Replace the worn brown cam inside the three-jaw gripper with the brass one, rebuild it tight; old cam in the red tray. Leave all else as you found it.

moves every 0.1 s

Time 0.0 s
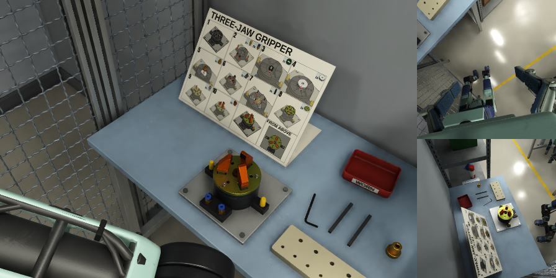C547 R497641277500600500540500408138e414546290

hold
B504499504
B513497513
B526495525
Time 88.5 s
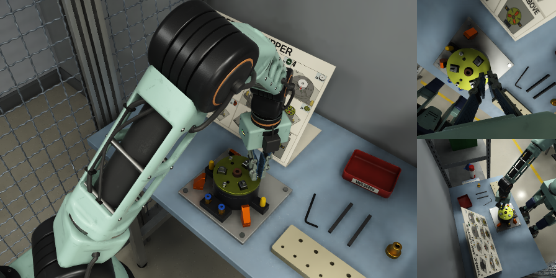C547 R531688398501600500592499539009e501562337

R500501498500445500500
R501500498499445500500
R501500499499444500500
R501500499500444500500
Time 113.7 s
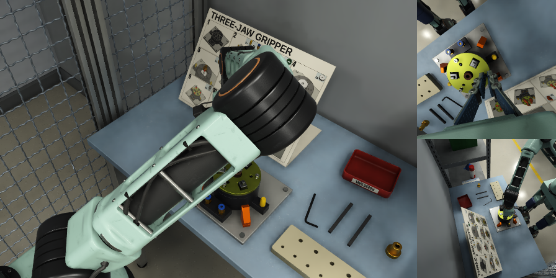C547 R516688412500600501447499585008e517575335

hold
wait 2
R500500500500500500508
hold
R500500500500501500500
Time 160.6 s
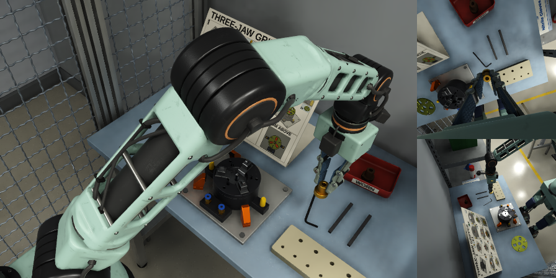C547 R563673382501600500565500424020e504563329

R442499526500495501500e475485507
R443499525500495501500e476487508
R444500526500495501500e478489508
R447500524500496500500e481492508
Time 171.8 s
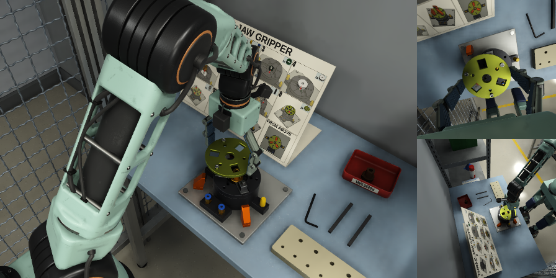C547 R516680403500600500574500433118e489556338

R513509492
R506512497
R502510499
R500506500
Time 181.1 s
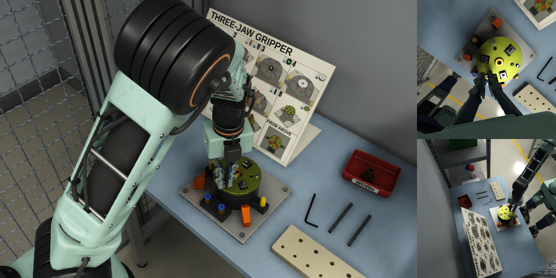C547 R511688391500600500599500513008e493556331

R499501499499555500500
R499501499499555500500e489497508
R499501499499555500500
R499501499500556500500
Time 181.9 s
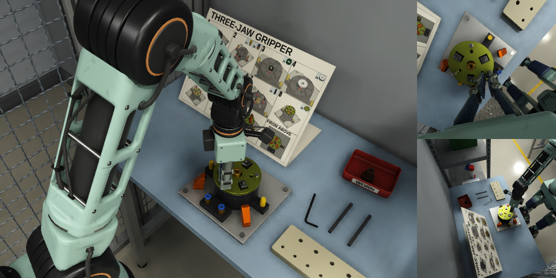C547 R511688391500600500503500400008e482553339

R498501499500555500500
R498501499500555501500e494499505
R498501499500556501500
R498501500500555500500
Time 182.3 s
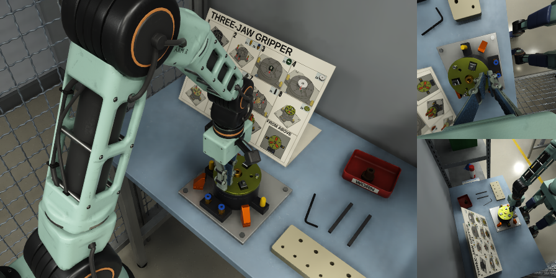C547 R511688391500600501428500430008e479553341

R498501500499556500500
R498501500499555501500
R499501500500555501500
R499501500500552500500
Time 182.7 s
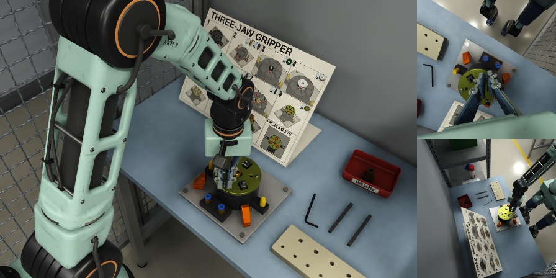C547 R511688391500600501400499506008e475553344

R499501500500532500500
R499501500500511500500
hold
hold
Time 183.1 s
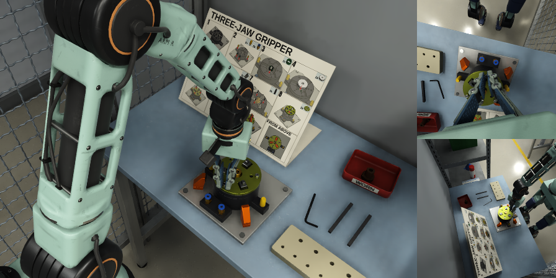C547 R511688391500600501403500525008e473553345

R499501500499500500508
hold
R499501500500499500500
hold
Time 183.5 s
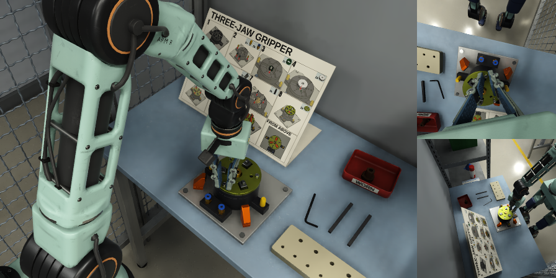C547 R511688391500600500403500525016e473553346

R500501500500495501500
R500501500500476501500e508501496
R501501500500456500500
R501501500500446500500
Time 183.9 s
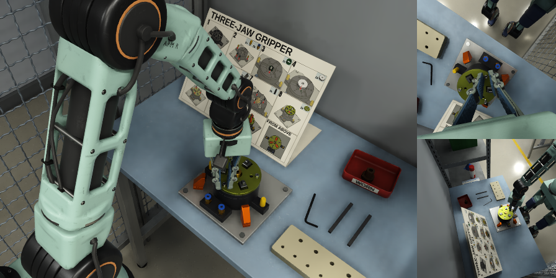C547 R511688391500600500402500482016e475553344

R501501501500443500500
R501500501500444500500
R501500500500445500500
R500500500500445500500
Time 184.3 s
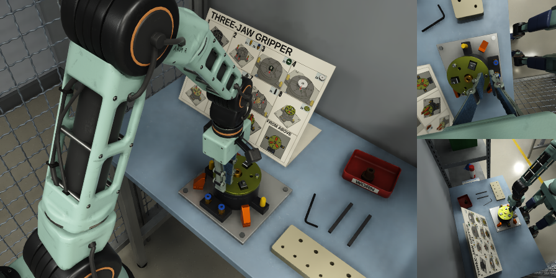C547 R511688391500600499448499414016e479553342

R500500500501445500500e511501491
R500500500500444500500
R501500500500444500500
R500500501500444500500
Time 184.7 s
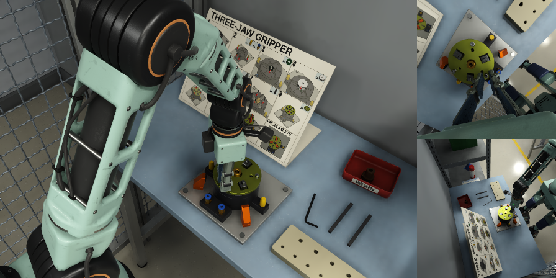C547 R511688391500600500530500405016e483553339

R500500500500445500500
R500500499500446500500
R500500499500445500500e514504490
R500500500500444500500
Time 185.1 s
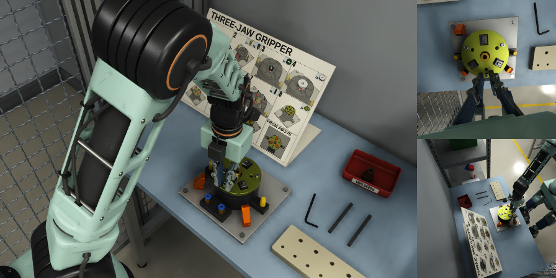C547 R511688391501600500591500458016e487554335

R501500500500445500500
R500500501500444500500
R500500500500445500500
R500500500500444500500
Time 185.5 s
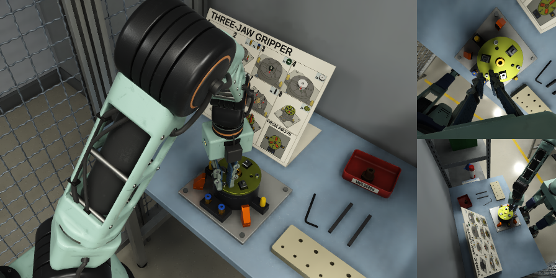C547 R511688391500600500592500539016e493556331

R499501500500445500500
R500501500500445500500e519509488
R500500500500445500500
R501500500500444500500
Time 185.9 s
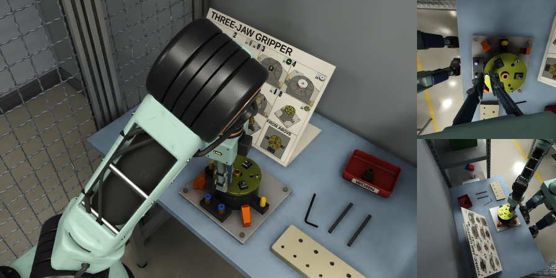C547 R511688391500600501532499595016e501560326

R500501500500445500500
R500501500500445500500e522515487
R500500500500449500500
R500500500500468500500
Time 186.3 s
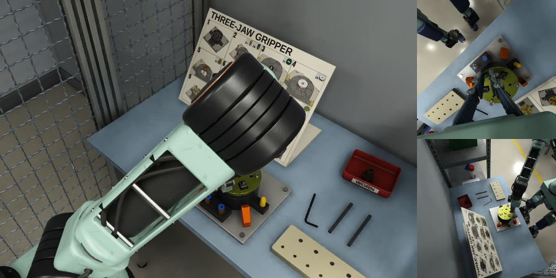C547 R511688391500600500458500591016e509566321

R500501500500489500500
hold
R500500500
R500500500500500500491
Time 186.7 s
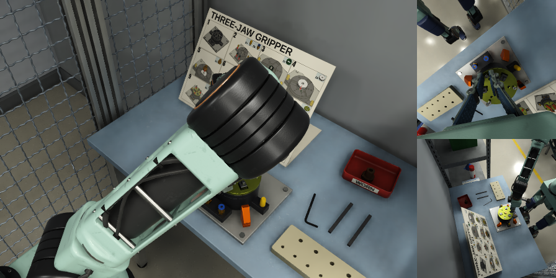C547 R511688391500600500454500589016e511566320

hold
hold
hold
R500500500500504500500
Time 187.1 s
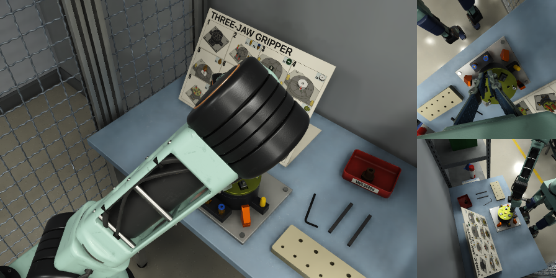C547 R511689391500600500454499589009e511566320

R500500499500524500497
R500500499500544500500
R499500499500554500500
R499500499499556500500e481488513
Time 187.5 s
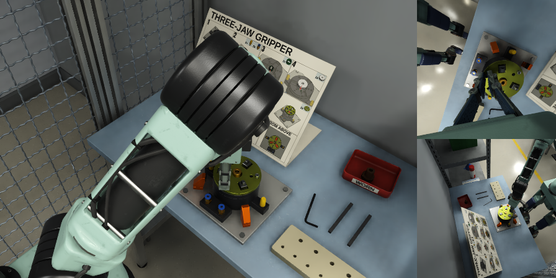C547 R511689391500600501517499599009e504562324

R499500500499556500500
R500500500500556500500
R500500500500555500500
R500500500499556500500
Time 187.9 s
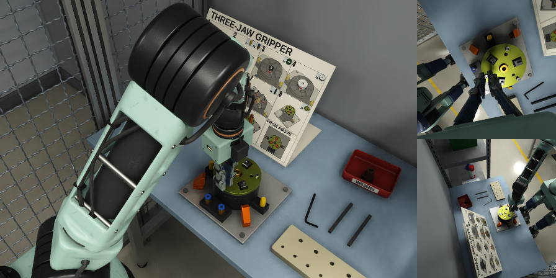C547 R511689391500600501585500553009e496558329

R500500499499556500500
R500500499500555500500
R499500499500555500500e488496508
R499500499500556500500
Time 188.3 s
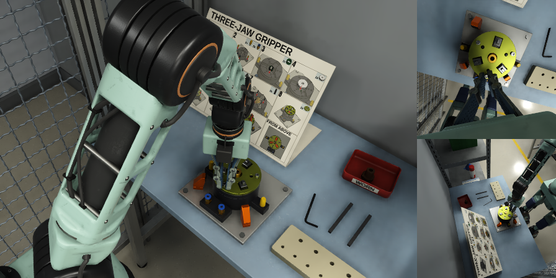C547 R511689391500600500596500472009e490555334

R499500499499556500500
R499500499499555500500
R499500499500555500500
R499500499500554500500
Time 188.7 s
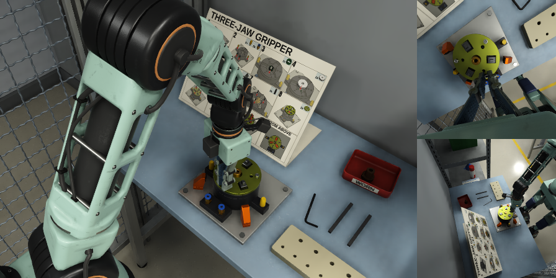C547 R511689391501600500543500410009e484554338

R499500499500554501500
R499500499500555501500
R500500499499555500500
R500501500499555500500e494500506
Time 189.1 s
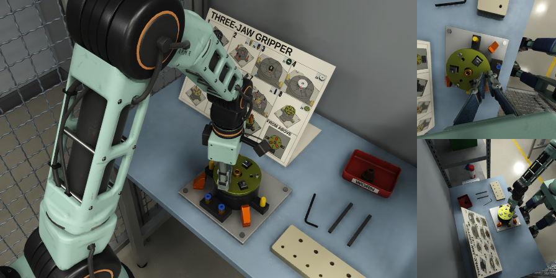C547 R511689391500600500463500407009e480553341

R500501500500556500500
R500501500500555500500
R500501500500555500500
R500501500500556500500
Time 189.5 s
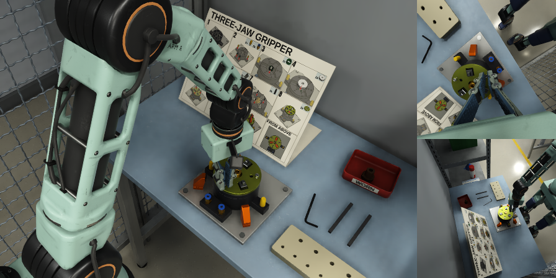C547 R511689391500600501406500466009e477553343

R500501500500556501500
R500501500500551501500
R500501500499532500500
R500501500499511500500
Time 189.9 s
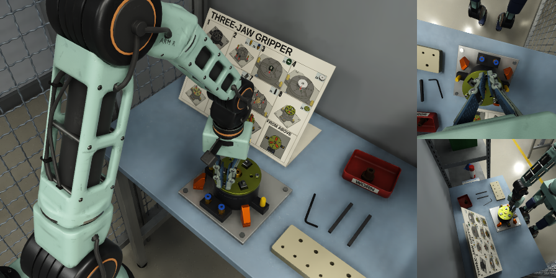C547 R511689391500600500403499525008e474553346

hold
hold
R499500500500500500507
R499500500500496500500
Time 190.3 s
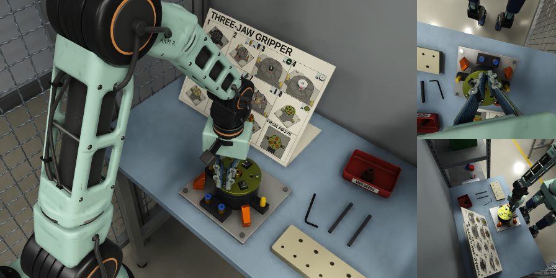C547 R511688391499600500403499525011e474553346

R499500500500476500500
R501501500500455500500
R501500500500446500500e510500492
R500500500500444500500
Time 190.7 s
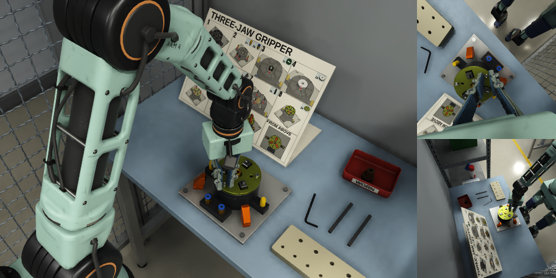C547 R511688391500600500408500461016e476553344

R500500500500445500500
R499500500500445500500
R500500500500444500500
R500500500500444500500
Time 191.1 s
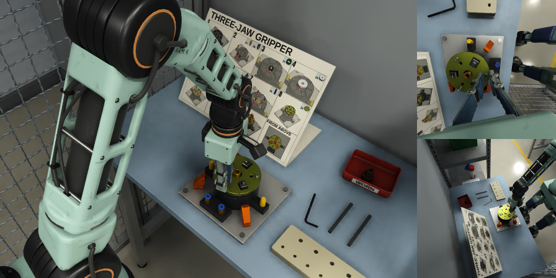C547 R511688391500600500468500405016e479553341

R500500500500444500500e512501492
R500500500500445501500
R501500500500445501500
R500501500500444500500
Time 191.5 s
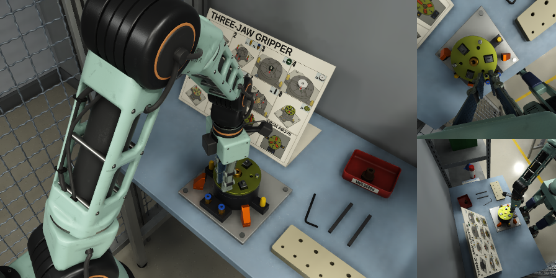C547 R511688391500600500549500413016e484554338

R499501500500445500500
R500500500500445500500
R501499500500444500500
R500500499500444500500
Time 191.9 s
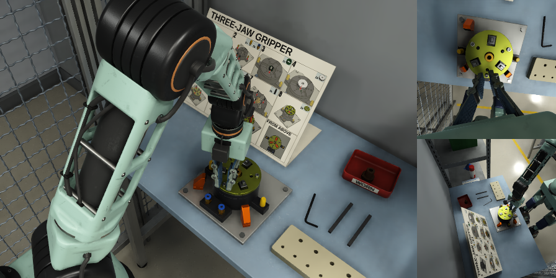C547 R511688391501600500597499478016e488555335

R500500500500445500500e516505489
R500500500500445500500
R500500500500445500500
R500501500500444500500
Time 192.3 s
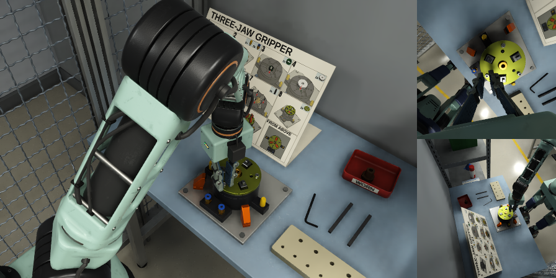C547 R511688391501600500582499557016e495557330

R500501500500445500500
R500501500500445500500
R500501500500444500500e521512486
R500500500500445500500
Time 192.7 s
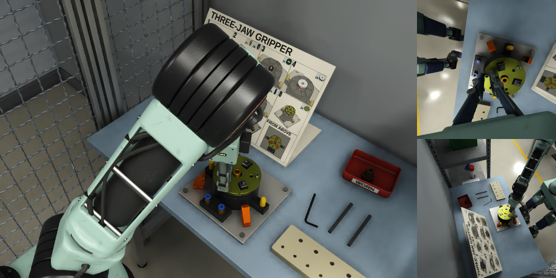C547 R511688391500600501512499599016e502561325

R500500500500445500500
R500500501500449500500
R500501500500468500500
R500501500500488500500
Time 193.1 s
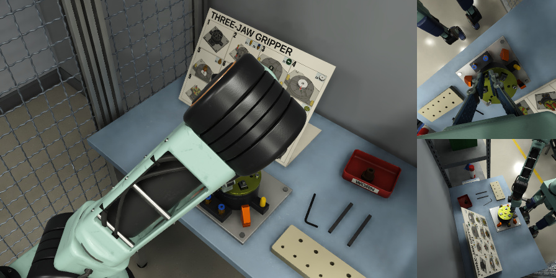C547 R511689391500600501454499589016e510566320

hold
hold
R500500500500501500492
hold
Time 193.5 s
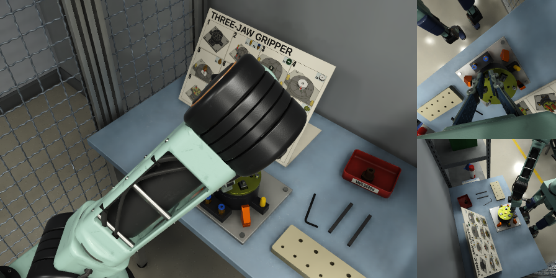C547 R511689391500600501454499589014e510566320

hold
R501500500
R501500500500504500500
R501500500500523500497
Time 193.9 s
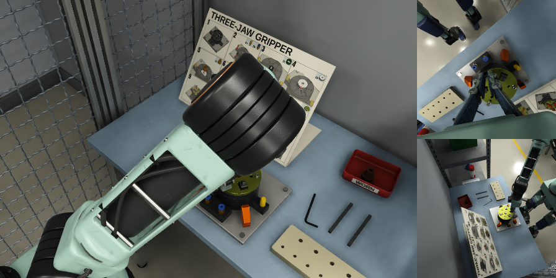C547 R511689391500600501460499592009e510566321

R501500500500544500500
R501500500500554500500
R501500500499557500500e482489512
R501500499499557500500
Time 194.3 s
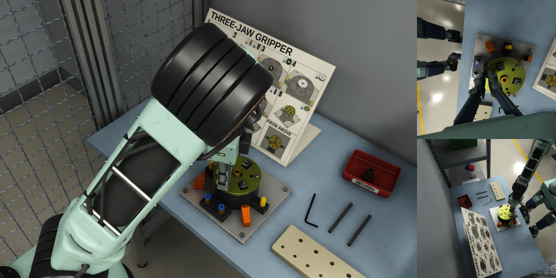C547 R511689391500600501537499593009e502561325

R501500499499556500500
R500501499499557500500
R500501498500556500500
R500501498500556500500
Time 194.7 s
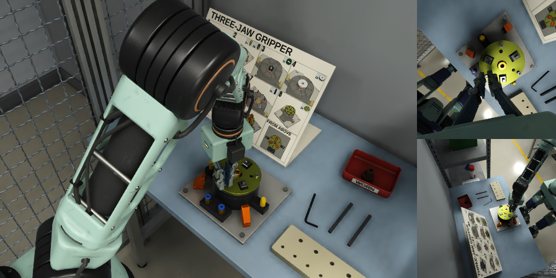C547 R511689391500600501594499534009e494557331

R500501498499556500500
R499501498499555501500
R499501498499556501500
R499501498499556500500e491497508
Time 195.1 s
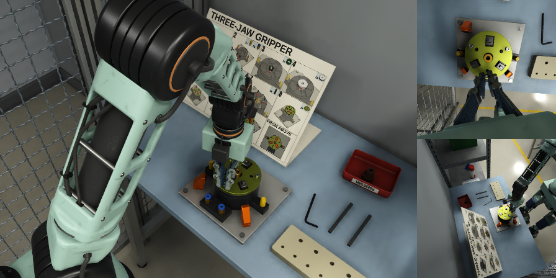C547 R511689391500600501588500453009e488555335

R499501499499555500500
R499501499499555501500
R499501499500556501500
R498501499500556500500
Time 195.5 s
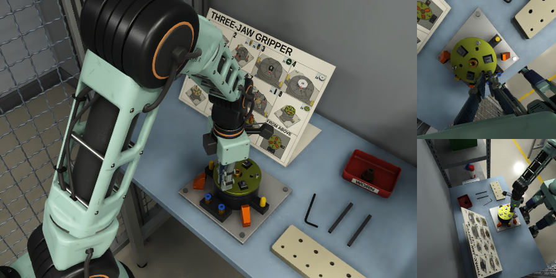C547 R512689391500600501524501403009e484554338

R498501499499555500500
R498501500499554501500
R498501500500555500500
R498501500500556500500
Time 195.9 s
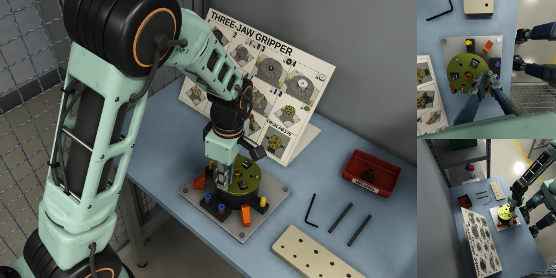C547 R511689391500600500444500417008e479553342

R498501500500555500500
R498501500500555501500e495500505
R498501500500555501500
R498501501500555501500
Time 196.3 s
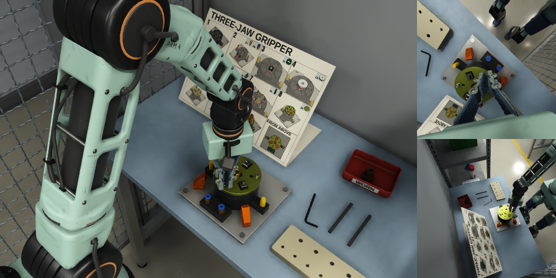C547 R511689391500600501401500486008e476553344

R499501501500551500500
R499501501500532500500
hold
hold
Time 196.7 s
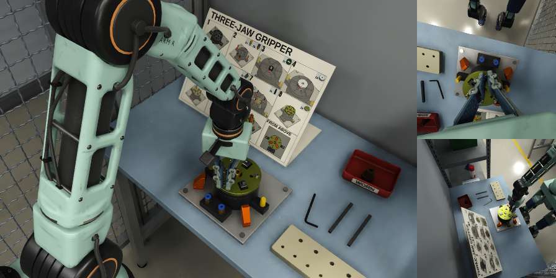C547 R511689391500600501403500525008e474553346

hold
R499500501500500500508
R499499501500496500500
R499500501500476500500
R501500500499455500500
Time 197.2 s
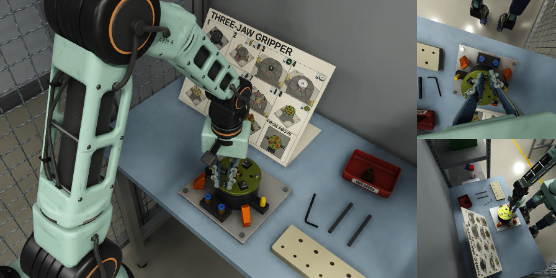C547 R511688391500600501401500511016e474553345

R501500499500445500500
R500501500500445500500
R500500500500445500500
R499500500500445500500e511501492
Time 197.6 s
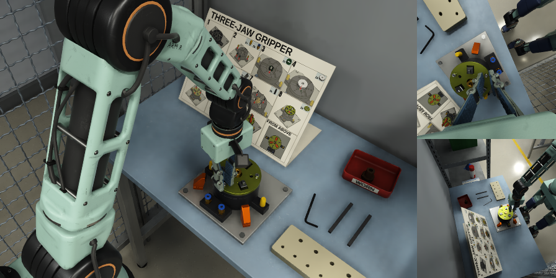C547 R511688391500600500424500435016e477553343

R500501500500444500500
R501501500500444500500
R500501500500444500500
R499501500500445500500
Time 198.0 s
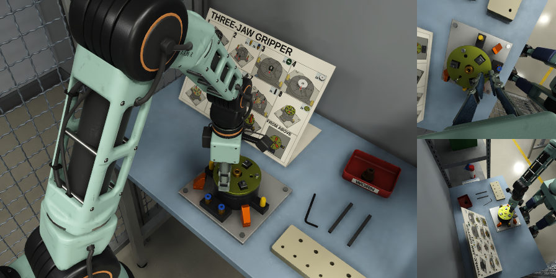C547 R511688391500600500499500400016e481553340

R499501500500445500500
R500500500499445500500
R500500500499445500500e513503491
R500500500500445500500
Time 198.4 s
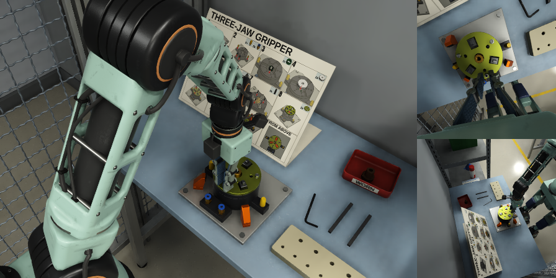C547 R511688391501600500573499432016e486554337

R501500499500445501500
R500500500500446500500
R500500500500445500500
R500500500500444500500
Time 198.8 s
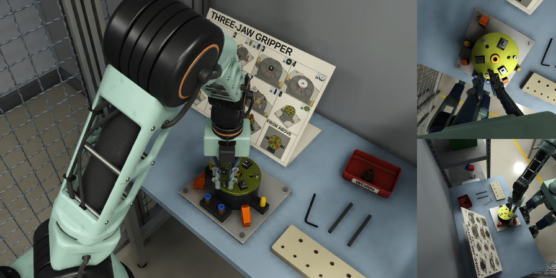C547 R511688391500600500600500508016e491555333

R501500501500444500500
R500501500500445500500e518508489
R500500500500445500500
R500500499500445500500
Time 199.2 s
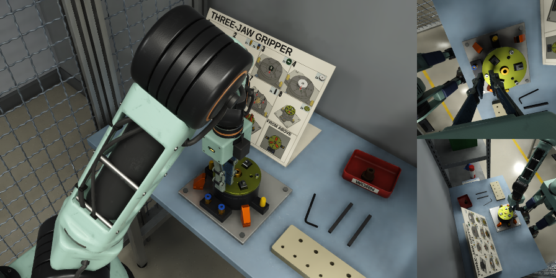C547 R511688391500600500560500580016e498558328

R500501500500445500500
R500501500500444500500
R500501500500444500500e523515486
R500500500500448500500
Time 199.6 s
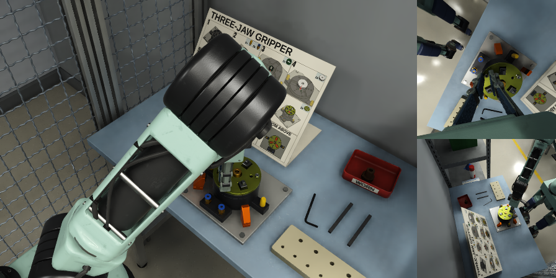C547 R511688391500600500481500598016e506563323

R500501500500467500500
R500502500
hold
hold
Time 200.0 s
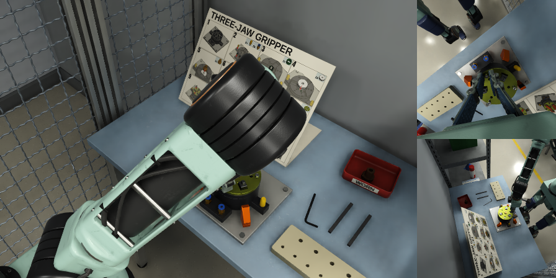C547 R511689391500600500454500589016e510566321

R500500500500500500492
R500500500500500500491
hold
hold
